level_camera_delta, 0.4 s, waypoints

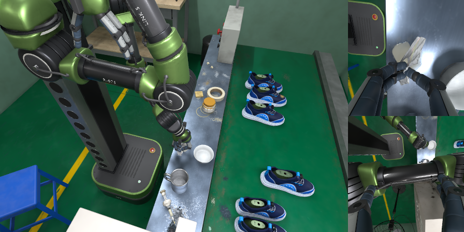R -186 281 468, 0 100 0, 96 0 -29, 126, tips 0 -75 146, 12 74 147, -12 74 147. L 29 916 547, 0 100 -1, 96 -1 -29, 0, tips 0 5 142, 12 -7 144, -12 -6 144. Camera 1680, -1 77 64, 100 1 0

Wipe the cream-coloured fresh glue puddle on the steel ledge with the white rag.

R501500499 L530505515501499500500t500487494i500511495m500511495
